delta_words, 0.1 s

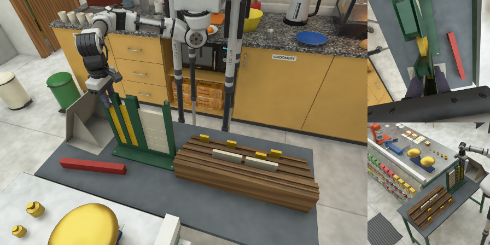R -304 526 646, 0 100 0, -32 0 -95, 26. Base. Camera 803, -4 71 70, 100 6 0

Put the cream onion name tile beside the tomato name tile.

R up 2 near 1 tipaway 0
